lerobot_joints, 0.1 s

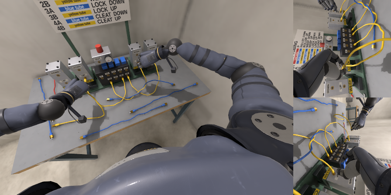R joints 64 54 -67 103 94 -41 -82, 594 -146 188, 69 16 -71, -23 97 -1, 13, tips 15 27 124, 15 66 125, 6 44 74, -10 40 66, -21 39 59. L joints 97 63 -123 132 3 -50 44, 525 215 166, 65 31 -70, -56 81 -16, 1, tips 15 -36 123, 16 -58 124, 7 -45 63, -10 -43 56, -22 -42 51. Torso joints 754. Base. Camera 116 -21 600, 50 -16 -85, -30 -95 0
{"right_j1.pos": 64.1, "right_j2.pos": 53.9, "right_j3.pos": -67.4, "right_j4.pos": 102.5, "right_j5.pos": 94.4, "right_j6.pos": -41.5, "right_j7.pos": -82.1, "right_grip.pos": 13, "right_thumb_x.pos": 14.7, "right_thumb_y.pos": 27.3, "right_thumb_z.pos": 124.3, "right_index_x.pos": 15.0, "right_index_y.pos": 66.3, "right_index_z.pos": 125.4, "right_middle_x.pos": 5.8, "right_middle_y.pos": 43.7, "right_middle_z.pos": 74.4, "right_ring_x.pos": -9.6, "right_ring_y.pos": 40.3, "right_ring_z.pos": 65.6, "right_little_x.pos": -21.4, "right_little_y.pos": 39.1, "right_little_z.pos": 59.4, "left_j1.pos": 97.3, "left_j2.pos": 62.8, "left_j3.pos": -122.8, "left_j4.pos": 131.7, "left_j5.pos": 2.5, "left_j6.pos": -50.3, "left_j7.pos": 44.5, "left_grip.pos": 1, "left_thumb_x.pos": 15.0, "left_thumb_y.pos": -35.8, "left_thumb_z.pos": 123.4, "left_index_x.pos": 16.0, "left_index_y.pos": -58.3, "left_index_z.pos": 123.9, "left_middle_x.pos": 6.5, "left_middle_y.pos": -44.8, "left_middle_z.pos": 62.6, "left_ring_x.pos": -10.1, "left_ring_y.pos": -42.5, "left_ring_z.pos": 55.9, "left_little_x.pos": -21.6, "left_little_y.pos": -41.6, "left_little_z.pos": 51.1, "t1.pos": 754.0, "forward.pos": 0.0, "left.pos": 0.0, "turn_left.pos": 0.0}

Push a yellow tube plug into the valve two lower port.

{"right_j1.pos": 64.1, "right_j2.pos": 53.9, "right_j3.pos": -67.4, "right_j4.pos": 102.5, "right_j5.pos": 94.5, "right_j6.pos": -41.6, "right_j7.pos": -82.1, "right_grip.pos": 13, "right_thumb_x.pos": 14.7, "right_thumb_y.pos": 27.4, "right_thumb_z.pos": 124.3, "right_index_x.pos": 14.8, "right_index_y.pos": 66.0, "right_index_z.pos": 125.4, "right_middle_x.pos": 5.7, "right_middle_y.pos": 43.8, "right_middle_z.pos": 74.6, "right_ring_x.pos": -9.7, "right_ring_y.pos": 40.4, "right_ring_z.pos": 65.6, "right_little_x.pos": -21.5, "right_little_y.pos": 38.6, "right_little_z.pos": 59.5, "left_j1.pos": 99.0, "left_j2.pos": 58.8, "left_j3.pos": -123.9, "left_j4.pos": 130.5, "left_j5.pos": 4.3, "left_j6.pos": -47.7, "left_j7.pos": 43.5, "left_grip.pos": 0, "left_thumb_x.pos": 15.8, "left_thumb_y.pos": -49.6, "left_thumb_z.pos": 118.6, "left_index_x.pos": 18.2, "left_index_y.pos": -45.3, "left_index_z.pos": 119.0, "left_middle_x.pos": 6.5, "left_middle_y.pos": -44.8, "left_middle_z.pos": 62.6, "left_ring_x.pos": -10.6, "left_ring_y.pos": -42.1, "left_ring_z.pos": 56.2, "left_little_x.pos": -21.0, "left_little_y.pos": -40.9, "left_little_z.pos": 51.1, "t1.pos": 753.1, "forward.pos": -0.1, "left.pos": 0.0, "turn_left.pos": 0.0}
